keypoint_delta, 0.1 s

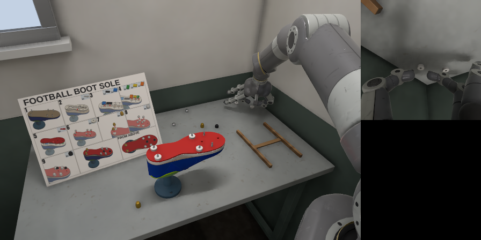R 334 624 979, 9 91 40, -95 -5 32, 26, tips 0 -26 158, 30 122 159, 0 24 160, -30 123 158. Base. Camera 656, -1 59 81, 100 2 0

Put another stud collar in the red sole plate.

R500513506t500500500i500503497m500500500r500502499 B500500500
